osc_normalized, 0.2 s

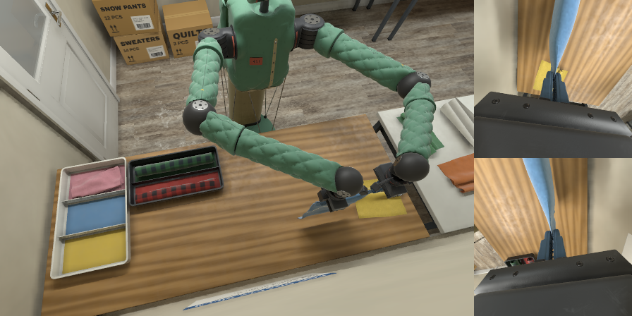R 912 28 389, 0 0 -100, 100 1 0, 4. L 908 236 389, 0 0 -100, -100 -1 0, 4. Base. Camera 1083 -339 1272, -42 9 -90, 21 98 1

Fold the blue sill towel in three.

[0.000, 0.000, 0.000, 0.000, 0.000, 0.000, 0.92, 0.000, 0.000, 0.000, 0.000, 0.000, 0.000, 0.92, 0.000, 0.000, 0.000]
